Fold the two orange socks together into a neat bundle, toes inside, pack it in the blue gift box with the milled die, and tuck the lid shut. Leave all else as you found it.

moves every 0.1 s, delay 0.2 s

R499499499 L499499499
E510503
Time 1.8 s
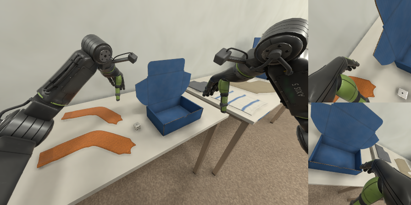C531 R557549335500600500492500600096t515488623i521606624m504606625r487607622l472604602e610553292 L459554365500600500508500400096t515512623i521394624m504394625r487393622l472396602e413551301 E495531

E535509
E569518
E599526
E616531
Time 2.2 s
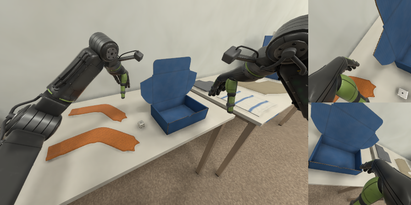C533 R565549331500600500500500600096t515488623i521606624m504606625r487607622l472604602e615553284 L470554368500600500500500400096t515512623i521394624m504394625r487393622l472396602e418550308 E500533

E614530
E593525
E558516
hold
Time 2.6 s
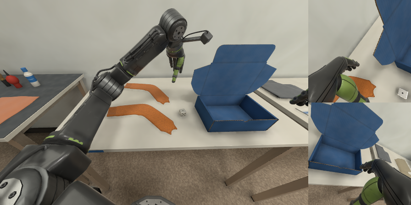C540 R604546291500600500545500589096t515488623i521606624m504606625r487607622l472604602e627550226 L536551367500600500455500411096t515512623i521394624m504394625r487393622l472396602e463548337 E527540

hold
hold
hold
hold
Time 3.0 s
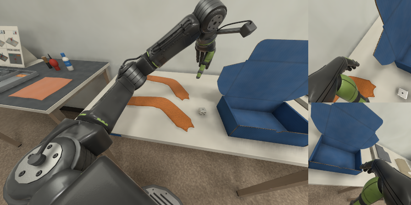C542 R612545276500600500558500582096t515488623i521606624m504606625r487607622l472604602e626549208 L555550361500600500442500418096t515512623i521394624m504394625r487393622l472396602e479547342 E535542

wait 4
Re500497496 L499500499e498498501
Re501496494 Le497497502
R499499499
Re501495493 Le496496502
Re501492492 Le495495502
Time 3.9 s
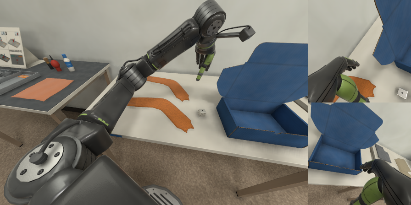C542 R612549276500600500558500582096t515488623i521606624m504606625r487607622l472604602e626552207 L556554361500600500442500419096t515512623i521394624m504394625r487393622l472396602e479550342 E535542

R498499500e500490490 Le495493502
Re500492490 Le495494502
Re500491491 Le495494500
Re500490490 Le496495500
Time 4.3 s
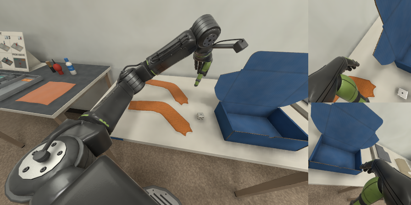C542 R612556276500600500558500582096t515488623i521606624m504606625r487607622l472604602e626556204 L556561361500600500442500418096t515512623i521394624m504394625r487393622l472396602e477554343 E535542

Re499488489 Le495492500
Re499488489 Le494492500
Re499487489 Le494491500
Re499487490 Le495492500
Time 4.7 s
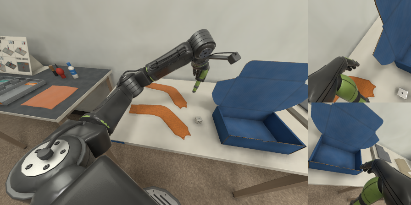C542 R612564276500600500558500582096t515488623i521606624m504606625r487607622l472604602e626559199 L555569361500600500442500419096t515512623i521394624m504394625r487393622l472396602e475559343 E535542

Re499489492 Le496494499
Re498489492 Le496493499
R499498499e498486491 Le495490499
Re498486490 Le495490499
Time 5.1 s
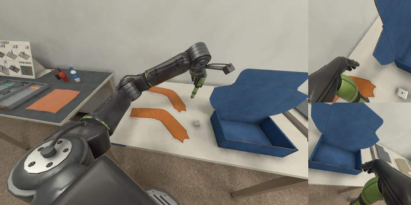C542 R612573276500600500558500582096t515488623i521606624m504606625r487607622l472604602e625563195 L556578361500600500442500419096t515512623i521394624m504394625r487393622l472396602e473565343 E535542

Re498487492 L498499500e496492499
Re499489494 Le497493499
R499498500e499492496 Le498494499
Re499494498 Le498495499
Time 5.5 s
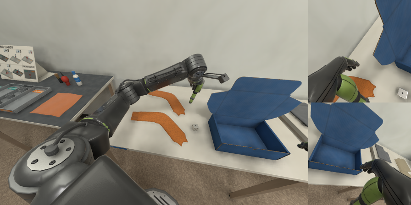C542 R612581275500600500558500581096t515488623i521606624m504606625r487607622l472604602e624565191 L555587361500600500442500419096t515512623i521394624m504394625r487393622l472396602e471569342 E535542

L499498500
R498499499e500497499 Le500498500
hold
hold
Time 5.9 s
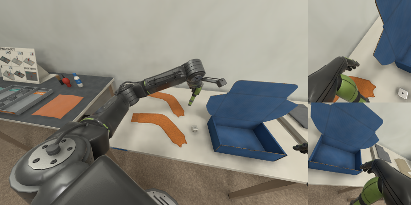C542 R612585276500600500558500582096t515488623i521606624m504606625r487607622l472604602e624566189 L555590361500600500442500419096t515512623i521394624m504394625r487393622l472396602e470571342 E535542

hold
B500501500
B500508500
B500521500
L496499501 B500534500
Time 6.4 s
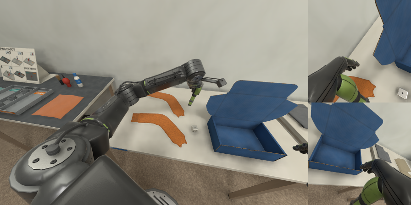C542 R612585275500600500558500582096t515488623i521606624m504606625r487607622l472604602e624566189 L555590361500600500442500419096t515512623i521394624m504394625r487393622l472396602e469570342 E535542

B500545500
B500554500
B500560500
B500560500
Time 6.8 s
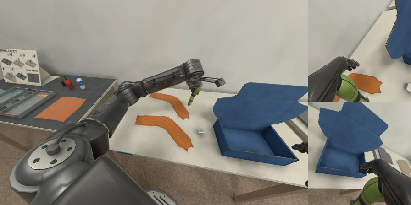C542 R611585276500600500558500582096t515488623i521606624m504606625r487607622l472604602e623566191 L554590361500600500442500418096t515512623i521394624m504394625r487393622l472396602e467571343 E535542

B500557500
B500551500
B500543500
B500531500
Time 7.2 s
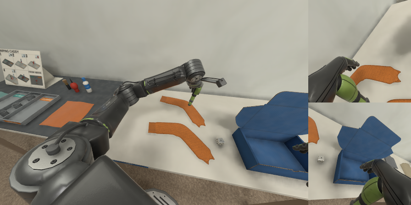C542 R612585275500600500558500582096t515488623i521606624m504606625r487607622l472604602e625566189 L556590360500600500442500419096t515512623i521394624m504394625r487393622l472396602e470570342 E535542

B500518500
hold
hold
hold
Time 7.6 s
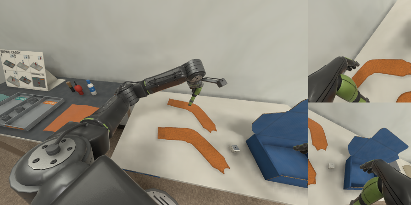C542 R613584275500600500558500582096t515488623i521606624m504606625r487607622l472604602e625565188 L556590360500600500442500419096t515512623i521394624m504394625r487393622l472396602e471570341 E535542

hold
hold
hold
hold
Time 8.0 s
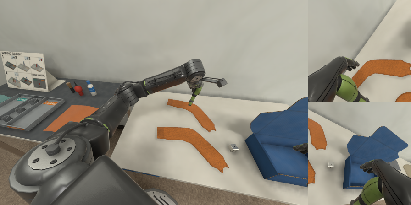C542 R612585276499600500558500582096t515488623i521606624m504606625r487607622l472604602e623566190 L555590361500600500442500419096t515512623i521394624m504394625r487393622l472396602e469570343 E535542

hold
hold
E493501
E471505
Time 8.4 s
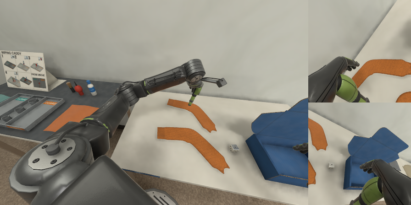C542 R612585275500600500558500582096t515488623i521606624m504606625r487607622l472604602e624566189 L555590361500600500442500419096t515512623i521394624m504394625r487393622l472396602e470570342 E535542

E440512
E412518
E401520
E411518
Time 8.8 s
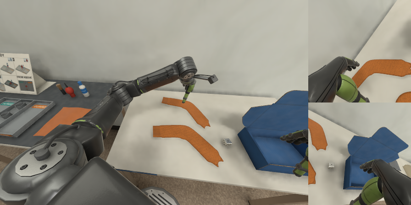C543 R607584287500600500549500587096t515488623i521606624m504606625r487607622l472604602e627565202 L542590366500600500451500413096t515512623i521394624m504394625r487393622l472396602e458570339 E529543

E441512
hold
hold
hold
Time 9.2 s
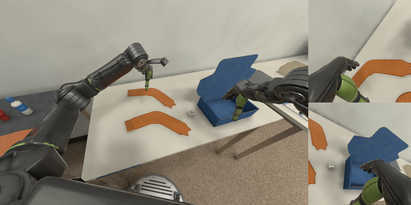C548 R578583324500600500514500599096t515488623i521606624m504606625r487607622l472604602e629564252 L489588373500600500486500401096t515512623i521394624m504394625r487393622l472396602e421568317 E507548

hold
hold
hold
R490500501500501500500t500504501i500496501m500495500r500495500l500497502 L494499502500499500500t500496501i500504501m500505500r500505500l500503502
R480501502500503500500t500511501i500488501m500488500r500488500l500491505 L488499506t500489501i500512501m500512500r500512500l500509505
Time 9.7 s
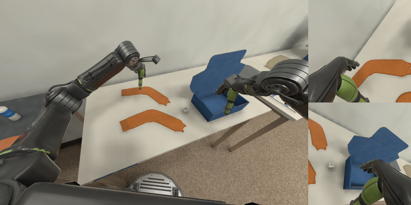C548 R575583327500600500510500600096t515488623i521606624m504606625r487607622l472604602e628564258 L483588372500600500490500400096t515512623i521394624m504394625r487393622l472396602e418568314 E505548

R469503504500504500500t500512501i500486501m500488500r500488500 L482500511500498500500t500488501i500514501m500512500r500512500
R462505505500505499500t500513500i500489500m500488500r500488500l501491504 L479502513500497500500t500487500i500511500m500512500r500512500l501509504
R460505505500505499500t500511500i500491500m500489500r500489500l501490503 L478503514500496500500t500488500i500511500m500512500r500512500l501510503
R461505506500506500500t500510500i500495500m500497500r500493500l501493502e476497536 L478504514501497500500t500492500i500504500m500507500r500507500
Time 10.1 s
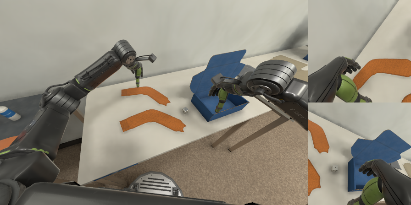C548 R565584329499600500514500599079t515500624i521592626m504594625r488595622l472596607e624566266 L478588376500600500493500400079t515500624i521408626m504406625r488405622l472404607e416568313 E505548

R461506508501506500500t500504500i500497500m500496500l500496501e476488534 L479504513501497500500t500489500i500506500r500506500l500507501
R462507510501506500500t500512500i500495500m500497500r500499500e473484533 L480504513500497499500t500496500m500504500r500504500
R463508513500507500500t501525496i500487499m500492499r500499500e470484532 L480505513500496500500t500489499i500506499
R465509516500507500500t500498500i500499500m500499500e470483529 L480507513501496500500t502475495i500514498m500510498l500501500
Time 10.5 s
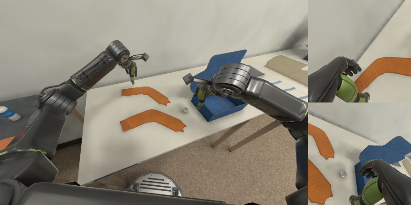C548 R549587332500600500523500597062t515510624i521586626m504587625r488586622l473588609e613565282 L469590382500600500498500400058t515488624i521416626m504414625r488415622l473415609e413568312 E505548

R466510517500508500500i500504500e468482527 L480509513501496500500t500502500i500501500m500501500
R469511518500509500500e467482524 L480510512500496500500i500496501
R471510521501509500500e468480521 L481509512500496500500i500493501m500497501
R474510524501509501500t500498500e467483519 L482511512500497500500
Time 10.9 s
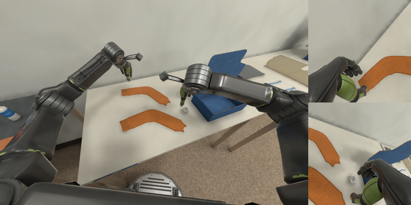C548 R534592339500600500534500594056t515513624i521583626m504584625r488585622l473587609e600557295 L461594389500600500503500400040t516477623i521423625m504421625r488418622l473416609e411569310 E505548

R478511527500510501500e467493516 L483513512501497500500
R481511530501510500500 L484513512501496500500
R484513531501509500500 L485516512500495500500
R486512532501509500500 L486515512500496500500
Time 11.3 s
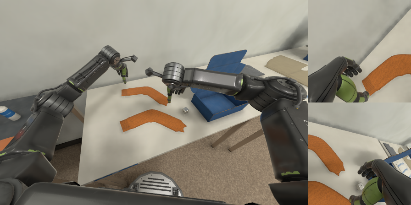C548 R523597351500600500548500588060t515509625i521584625m504585625r488585622l473587609e586551303 L453600394500600500509500400053t515487624i521419626m504419625r488418622l473416609e411570310 E505548

R489514532500509500500 L487517510501497501500
R491517531500510501500 L488518509501497501500
R496522529501510501500 L490519508
R501527526501509500500 L491519507500498500500
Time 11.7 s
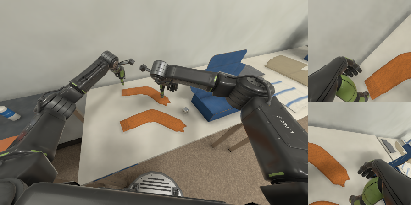C548 R517603365501600499559500580060t515509625i521584625m504585625r488585622l473587609e572553308 L447608400500600500514500401053t515487624i521419626m504419625r488418622l473416609e412572309 E505548

R503528520501508500500 L493519504500498500500
R502527514501506500500 L495518502501498500500
R502522510501505500500 L496514502
R502517506501503500500 L497510501500499500500
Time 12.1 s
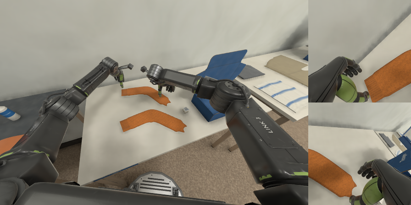C548 R517614376500600500570500572060t515509625i521584625m504585625r488585622l473587609e561558309 L443616403500600500517500401053t515487624i521419626m504419625r488418622l473416609e413575309 E505548

R501509502 L499505500
R501502500500501500500
hold
hold
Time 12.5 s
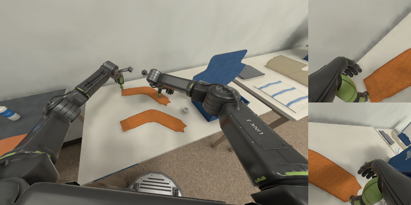C548 R517621379500600500572499569060t515509625i521584625m504585625r488585622l473587609e556562309 L442621403500600500518500402053t515487624i521419626m504419625r488418622l473416609e414577309 E505548

L500498499
hold
R501498498
hold
R502498498
hold
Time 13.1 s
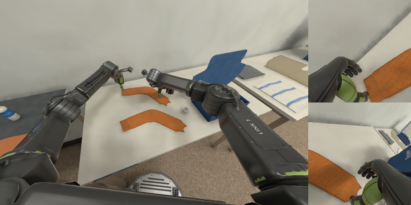C548 R517621379501600500573500569060t515509625i521584625m504585625r488585622l473587609e555562309 L441621404500600500518500402053t515487624i521419626m504419625r488418622l473416609e414577309 E505548

hold
hold
R501503499t500505500i500495500m500495500r500495500l500496500 L503501497t500495500i500502500m500501500r500505500l500504500
R501507500500499501500 L505504496t501482498i500509499m500505499
R502510501t500501500i500499500m500499500l500496500 L507508496t500493500i500503500m500502500
